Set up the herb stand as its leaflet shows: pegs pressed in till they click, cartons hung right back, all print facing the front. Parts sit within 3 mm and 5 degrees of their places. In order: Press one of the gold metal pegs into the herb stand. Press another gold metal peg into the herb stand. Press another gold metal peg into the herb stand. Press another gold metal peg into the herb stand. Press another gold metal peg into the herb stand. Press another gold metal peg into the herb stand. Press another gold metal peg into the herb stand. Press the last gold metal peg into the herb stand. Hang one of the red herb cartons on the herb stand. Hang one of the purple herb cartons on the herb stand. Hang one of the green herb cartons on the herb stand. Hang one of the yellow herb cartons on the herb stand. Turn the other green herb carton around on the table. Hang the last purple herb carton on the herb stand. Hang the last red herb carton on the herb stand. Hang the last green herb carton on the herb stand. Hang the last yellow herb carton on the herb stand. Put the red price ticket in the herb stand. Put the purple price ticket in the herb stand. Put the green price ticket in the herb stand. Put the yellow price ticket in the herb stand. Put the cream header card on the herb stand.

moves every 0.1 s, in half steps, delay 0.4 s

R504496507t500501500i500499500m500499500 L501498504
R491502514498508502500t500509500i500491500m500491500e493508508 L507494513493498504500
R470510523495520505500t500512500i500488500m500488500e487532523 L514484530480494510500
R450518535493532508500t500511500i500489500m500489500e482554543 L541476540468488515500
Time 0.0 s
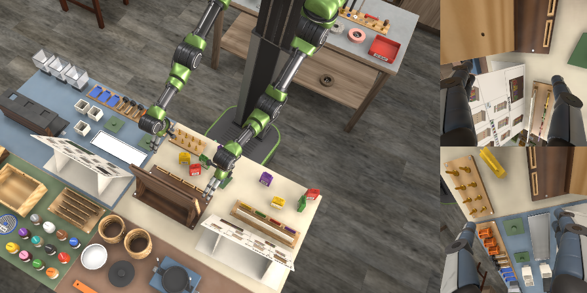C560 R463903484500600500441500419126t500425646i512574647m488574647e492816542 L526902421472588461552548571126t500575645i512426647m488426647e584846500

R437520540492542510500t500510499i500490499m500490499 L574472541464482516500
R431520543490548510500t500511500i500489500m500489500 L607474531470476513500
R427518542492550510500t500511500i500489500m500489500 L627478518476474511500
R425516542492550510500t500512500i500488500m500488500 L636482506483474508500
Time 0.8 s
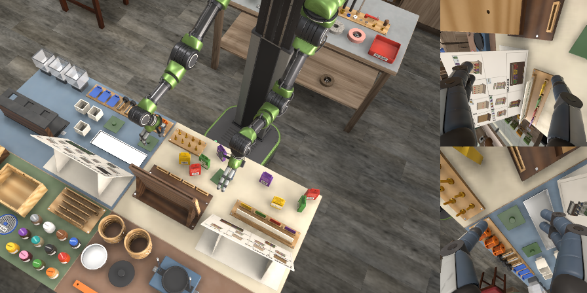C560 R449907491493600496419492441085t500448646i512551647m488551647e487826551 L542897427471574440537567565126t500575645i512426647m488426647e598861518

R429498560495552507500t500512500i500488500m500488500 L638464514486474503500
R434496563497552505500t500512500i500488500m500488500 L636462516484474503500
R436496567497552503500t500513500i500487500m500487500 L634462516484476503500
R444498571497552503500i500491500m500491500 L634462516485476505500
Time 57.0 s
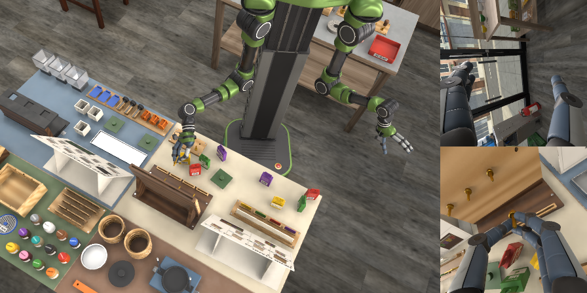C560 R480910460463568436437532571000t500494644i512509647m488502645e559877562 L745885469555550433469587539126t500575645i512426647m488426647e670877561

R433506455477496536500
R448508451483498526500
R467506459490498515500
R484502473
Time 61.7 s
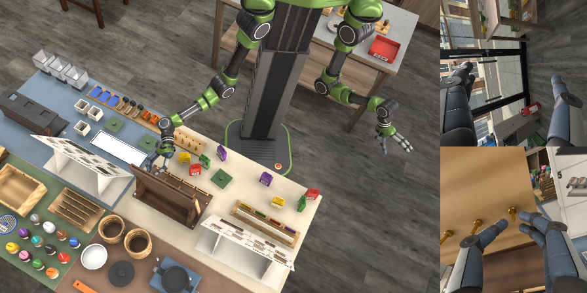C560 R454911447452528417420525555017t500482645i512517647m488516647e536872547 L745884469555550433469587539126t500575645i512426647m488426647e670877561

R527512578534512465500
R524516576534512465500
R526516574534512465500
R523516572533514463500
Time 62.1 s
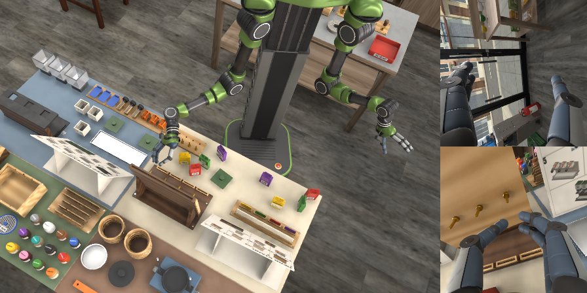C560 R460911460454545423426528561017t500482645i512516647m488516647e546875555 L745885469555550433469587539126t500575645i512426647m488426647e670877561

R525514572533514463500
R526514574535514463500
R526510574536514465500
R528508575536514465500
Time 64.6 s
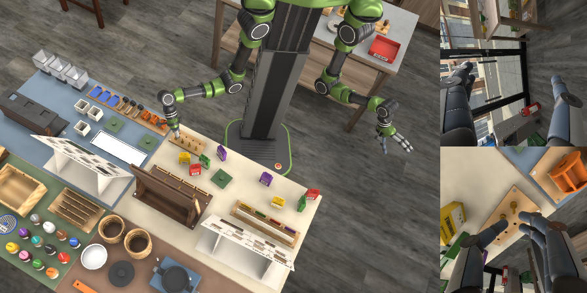C560 R478929510513599504472500596017t500482645i512516647m488516647e545875557 L745885469555550433469587539126t500575645i512426647m488426647e670877561

R501540502
hold
R501510502
hold
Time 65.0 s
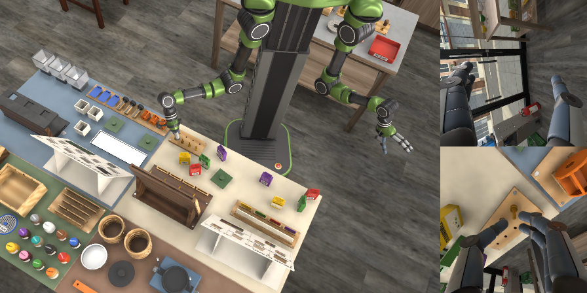C560 R478934510513599504472500596017t500482645i512516647m488516647e545875557 L745885469555550433469587539126t500575645i512426647m488426647e670877561

Rt500504500i500496500m500496500
Rt500505500i500495500m500495500
Rt500505500i500495500m500495500
Rt500505500i500495500m500495500
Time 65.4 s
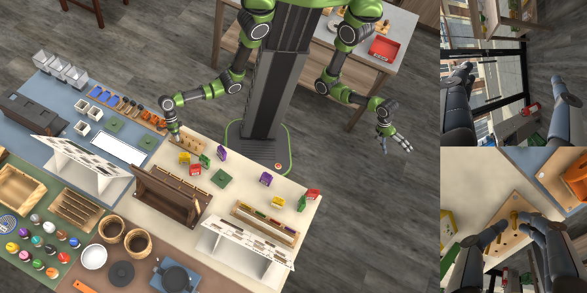C560 R478939510513599504472500596017t500482645i512516647m488516647e545875557 L745885469555550433469587539126t500575645i512426647m488426647e670877561

Rt500505500i500495500m500495500
Rt500505500i500494500m500495500
Rt500505500i500500499m500495500
Rt500502499i500497498m500498499
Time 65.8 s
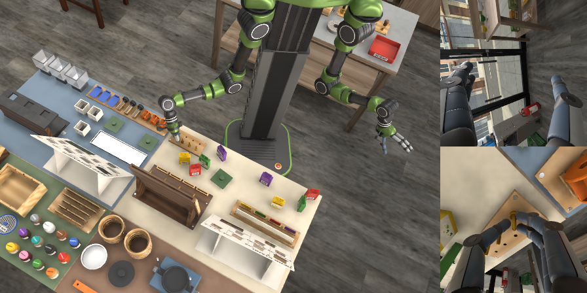C560 R478940510513599504472500596007t500487645i512512647m488511647e545875557 L745885469555550433469587539126t500575645i512426647m488426647e670877561

R502496501t500506496i500493496m500496497
R501478502t500507496i500491497m500496497
R500456500498498501500t500503498i500494498m500499499
R495432491493496506500t500503499i500493498
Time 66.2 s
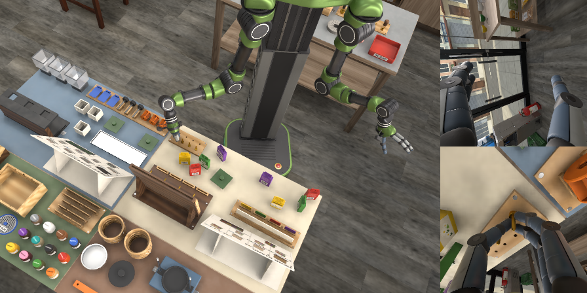C560 R478939510513599504472500596000t500492646i512510647m488505647e545875557 L745885469555550433469587539126t500575645i512426647m488426647e670877561

R491420478487494512500
R489414455479490523500
R491412432473488529500
R497418409470488534500
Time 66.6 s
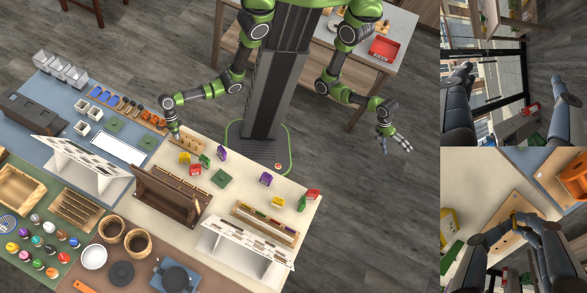C560 R477936510513599504472500596000t500493644i512510647m488503645e545875557 L745884469555550433469587539126t500575645i512426647m488426647e670877561

R504426393469488536500t500504498m500499500
R512434384467488537500t500505498i500492497m500498500
R521440377464486535500t500507497i500491496m500497499
R527442378464486535500t500508497i500490496m500496498
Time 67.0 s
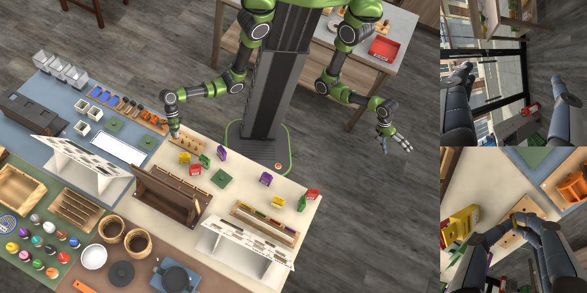C560 R476923502501600493467507594000t500493645i512509647m488504645e547876557 L745885469555550433469587539126t500575645i512426647m488426647e670877561

R533444378464486535500t500509496i500489495m500496498
R540444380464488535500t500511495m500495498
R545444383464486535500
R551442387464486535500t500510495
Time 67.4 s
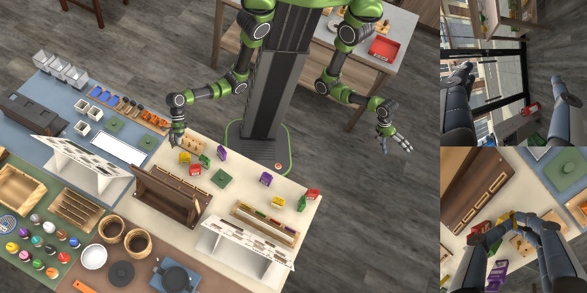C560 R477912483483595475458516589000t500493645i512509647m488503645e551876557 L745885469555550433469587539126t500575645i512426647m488426647e670877561

R556440392467486537500
R562438397467486537500
R565436400465488537500
R566436404464488535500
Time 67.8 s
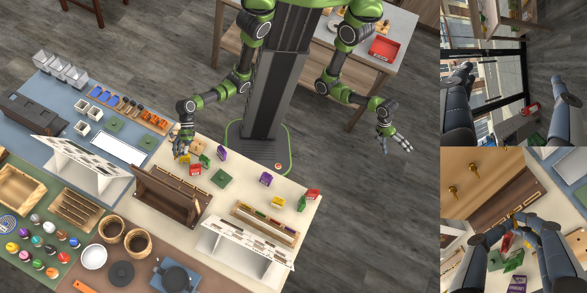C560 R483903463469584457448523582000t500493644i512510647m488502644e555877558 L745885469555550433469587539126t500575645i512426647m488426647e670877561

R568438405464488535500
R566440404464488535500
R561444401464490535500
R546452399468492534500
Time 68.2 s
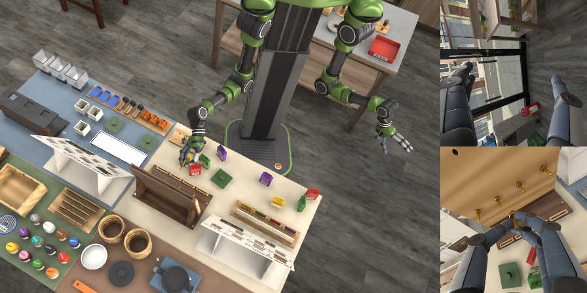C560 R493893446457568440438526574000t500493644i512510647m488502644e557877559 L745885469555550433469587539126t500575645i512426647m488426647e670877561

R529464400472494531500
R507480408480496525500
R491492426
R485500450494498508500
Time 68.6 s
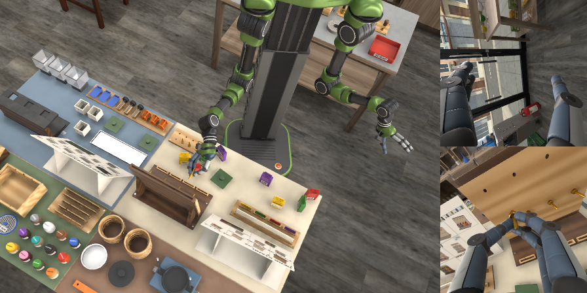C560 R503884430450546427429526565000t500494644i512510647m488502644e558877559 L745885469555550433469587539126t500575645i512426647m488426647e670877561

R488500474
hold
hold
hold
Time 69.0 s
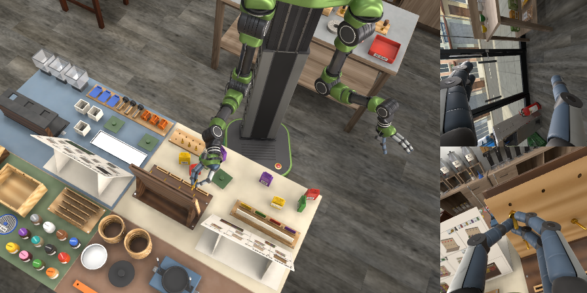C560 R504880416447531421424524561000t500494644i512510647m488502644e555876551 L745885469555550433469587539126t500575645i512426647m488426647e670877561

hold
hold
R495498497500502500500
R492498494
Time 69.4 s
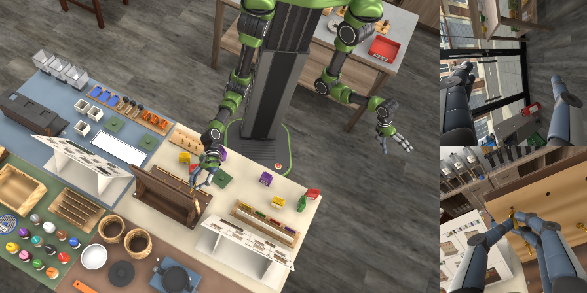C560 R503880414447530421424523560000t500494644i512510647m488502644e554875547 L745885470555550433469587539126t500575645i512426647m488426647e670877562

R492498494
R495498497500502500500
R494500495
R493500492
R492502486
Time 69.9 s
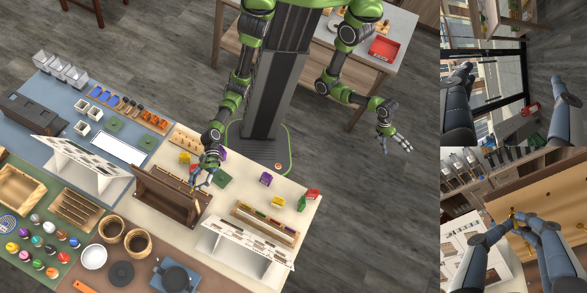C560 R503880413446530421424523561000t500494644i512510647m488502644e553875547 L745885469555550433469587539126t500575645i512426647m488426647e670877562

R492502486
R493502490
hold
hold
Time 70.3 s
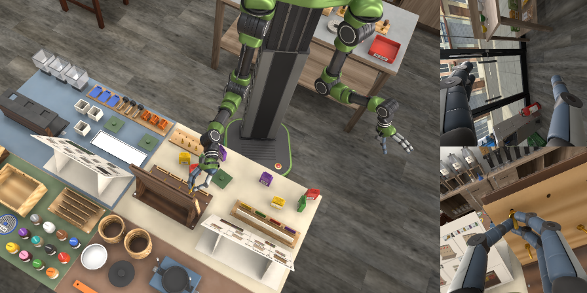C560 R502880412446530422425523561000t500494644i512510647m488502644e553875546 L745885469555550433469587539126t500575645i512426647m488426647e670877562

hold
hold
R494500493
R490500488
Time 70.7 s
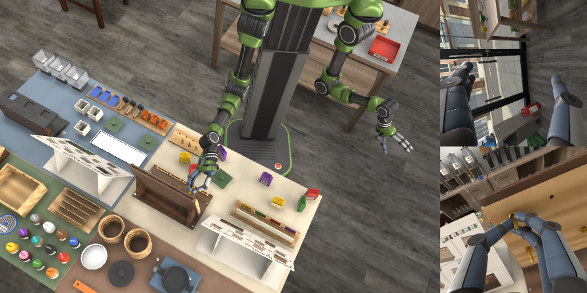C560 R501881410446530422425523561000t500494644i512510647m488502644e552874544 L745885470555550433469587539126t500575645i512426647m488426647e670877562

R489502482
R486502481
hold
hold
hold
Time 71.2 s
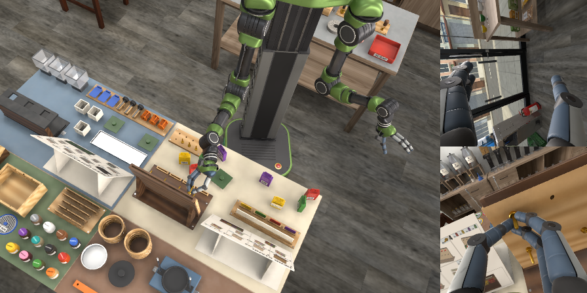C560 R501881409446530422425523561000t500494644i512510647m488502644e552874543 L745885470555550433469587539126t500575645i512426647m488426647e670877561

hold
R495500497t500507496i500489496m500498498
R498498501t500500499i500495498m500504500
R499498502t500492501i500503500m500512502
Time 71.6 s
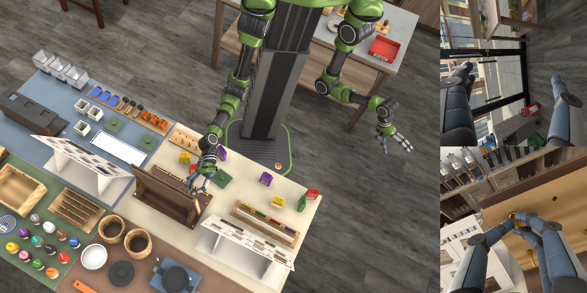C560 R500881408446530422425523561000t500494644i512511647m488502644e551874541 L745885470555550433469587538126t500575645i512426647m488426647e670877561

R502496506t500489502i500505500m500513503
R514492525t500489502i500507501m500510502
R527490550t500495501
R536488573503500495500i500502500
R533492586507500488500m500501500
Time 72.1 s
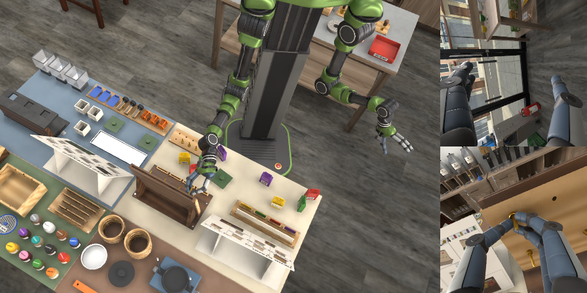C560 R500881408446530422425523561002t500490644i512511646m488508645e551874541 L745885469555550433469587539126t500575645i512426647m488426647e670877561

R520504596515502479500i500499500
R502520606523506471500
R487536612529508464500
R477544615531510464500
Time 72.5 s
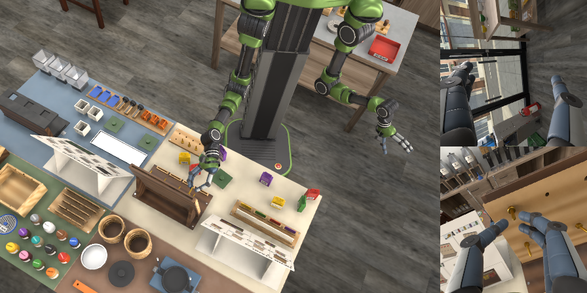C560 R503880415446532422425524561016t500483646i512517647m488515647e553875547 L745885469555550433469587539126t500575645i512426647m488426647e670877561

R471550615533510463500
R471554615533512463500
R472554612533512463500
R474556612533512463500
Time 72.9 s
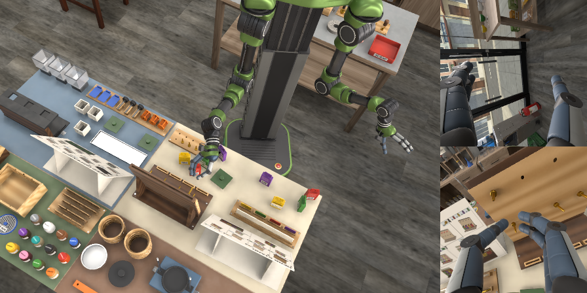C560 R504884431450549428430527566016t500483646i512516647m488516647e558877558 L745885469555550433469587539126t500575645i512426647m488426647e670877561

R474554610533512463500
R475552609533514463500
R476550611534514465500
R476550611534514465500
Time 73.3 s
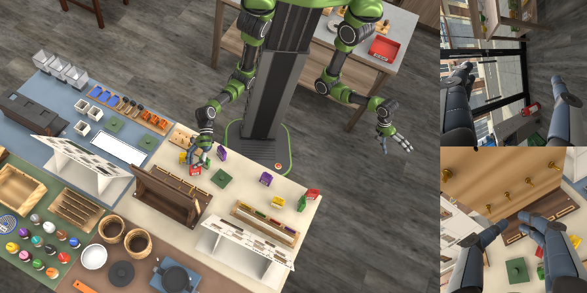C560 R499893449458569441440527575016t500483646i512516647m488516647e561877564 L745885469555550433469587539126t500575645i512426647m488426647e670877561

R474548612534514465500
R474546612534514465500
R474546612534512465500
R474546612534512465500
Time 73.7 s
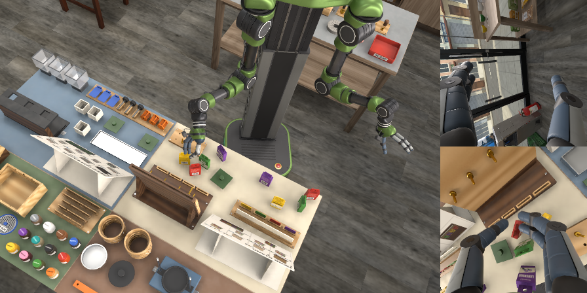C560 R495902467470586458450524583016t500483646i512516647m488516647e562877565 L745885469555550433469587539126t500575645i512426647m488426647e670877561

R475548607533512463500
R477552600533512463500
R480558587533512463500
R483564572534512465500
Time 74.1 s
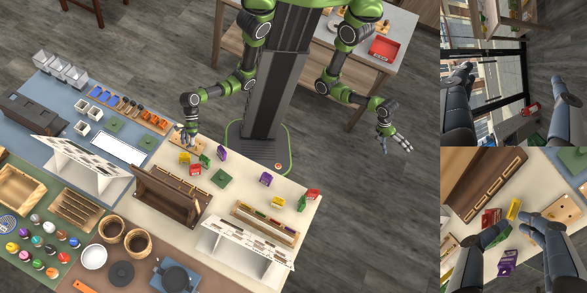C560 R491910485485596476460516590016t500483646i512516647m488516647e562877564 L745885469555550433469587539126t500575645i512426647m488426647e670877561

R489568549526508474500
R493564527518506482500
R498548513
hold
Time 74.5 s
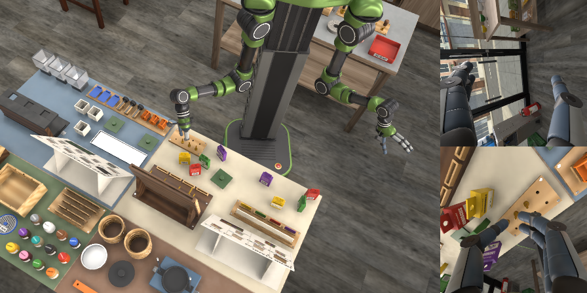C560 R488918500503600494469507595016t500483646i512516647m488516647e557877561 L745885469555550433469587539126t500575645i512426647m488426647e670877561

hold
R502502501
hold
hold
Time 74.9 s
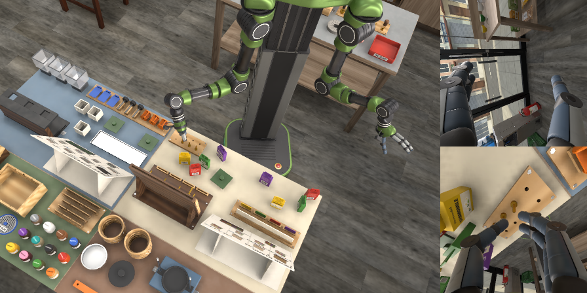C560 R487928505513599504472500596016t500483646i512516647m488516647e552876558 L745885469555550433469587539126t500575645i512426647m488426647e670877561

R501500502
hold
R501506502
R501518502
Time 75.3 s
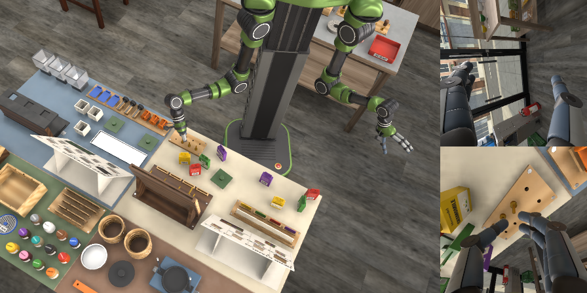C560 R487929505513599504472500596016t500483646i512516647m488516647e552876558 L745885469555550433469587539126t500575645i512426647m488426647e670877561

R501532502
R501548502
R501552502
R499544502
R501530502
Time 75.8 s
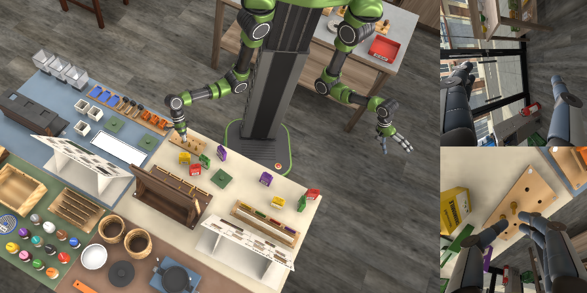C560 R487930505513599504472500596016t500483646i512516647m488516647e552876558 L745885469555550433469587539126t500575645i512426647m488426647e670877561

hold
R501506502
hold
Rt500505500i500495500m500495500
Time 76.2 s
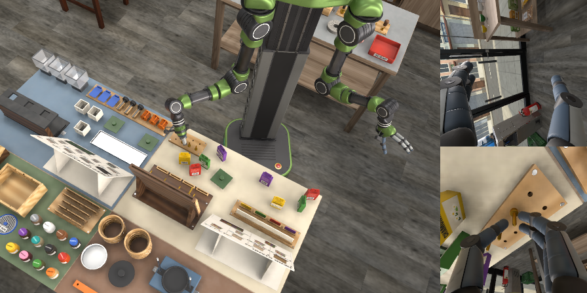C560 R487938505513599504472500596016t500483646i512516647m488516647e552876558 L745885469555550433469587539126t500575645i512426647m488426647e670877561

hold
Rt500505500i500494500m500495500
Rt500505500i500494500m500495500
Rt500505500i500497500m500495500
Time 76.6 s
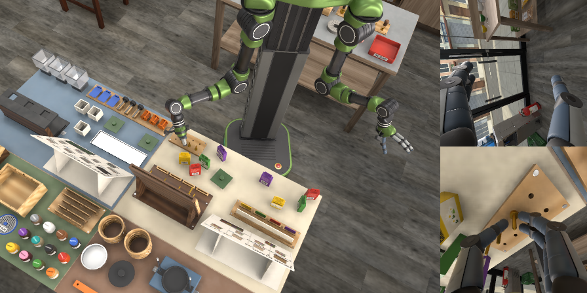C560 R487939505513599504472500596016t500483646i512516647m488516647e551876558 L745885469555550433469587539126t500575645i512426647m488426647e670877561

Rt500505500i500500499m500495500
Rt500502499i500496498m500498499
Rt500506497i500492497m500496498
R501486502t500508496i500490497m500495497
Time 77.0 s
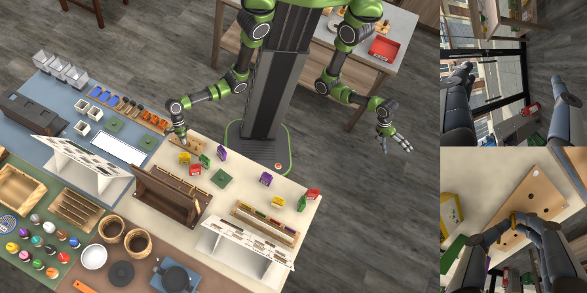C560 R487939505513599504472500596003t500490646i512510647m488510647e551876558 L745885469555550433469587539126t500575645i512426647m488426647e670877561

R500464500
R494440493495498506500i500489496m500496498
R484422482489494514500
R473414464481490522500t500507496i500488495
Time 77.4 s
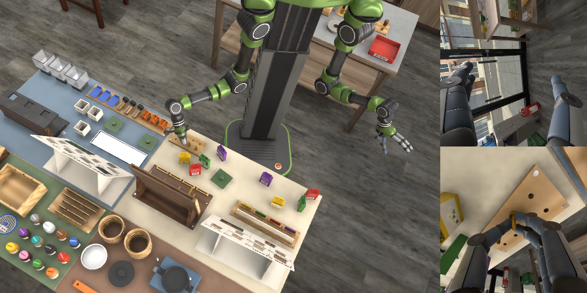C560 R487939505513599504472500596000t500493645i512510647m488505646e551876558 L745885469555550433469587539126t500575645i512426647m488426647e670877561

R462412442475488530500m500496499
R457416423471486536500
R457424408467488539500t500508497i500488495
R463430400466488539500
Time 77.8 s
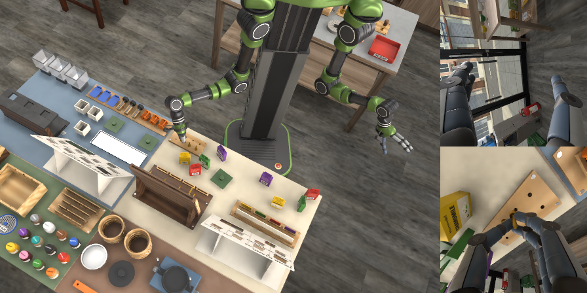C560 R485931503509600501471502596000t500494644i512510647m488503644e552876558 L745885469555550433469587539126t500575645i512426647m488426647e670877561

R470432398465488537500t500509496i500487494m500496498
R481434397465486537500
R491434398463486538500i500486494m500495498
R503434401463486538500
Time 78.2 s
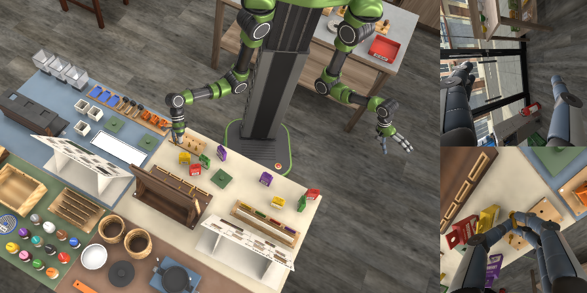C560 R479918491491599486463510592000t500494644i512509647m488502645e551876558 L745885469555550433469587539126t500575645i512426647m488426647e670877561

R514432404463486538500
R525430407463486538500
R536428408463486538500
R542428409465486537500
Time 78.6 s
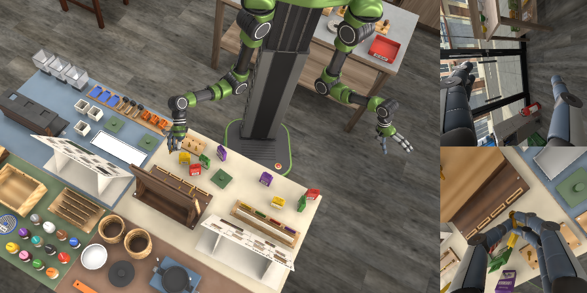C560 R475907473474590466453519586000t500494644i512509647m488502645e551876556 L745885469555550433469587539126t500575645i512426647m488426647e670877561

R546428407465486537500
R545430406465486537500
R545434404463486538500
R540442401463488538500
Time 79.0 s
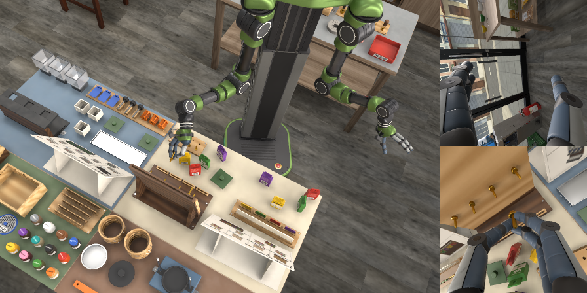C560 R479896458460575447443525578000t500494644i512509647m488502645e554876557 L745885469555550433469587539126t500575645i512426647m488426647e670877561

R529454400464490540500
R512470405468492534500
R492484415477494528500t500509496i500485493
R484496436486496517500
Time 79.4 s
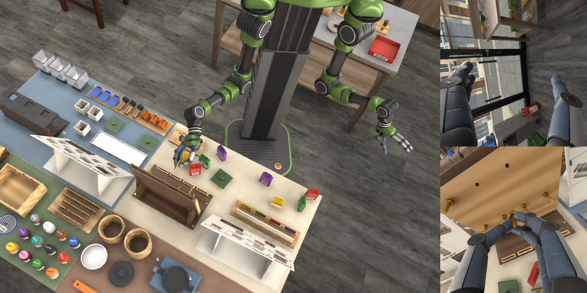C560 R486885442452554431432526569000t500494644i512509647m488502645e556877557 L745885469555550433469587539126t500575645i512426647m488426647e670877561

R484500459
hold
Rt500511495i500487495
hold
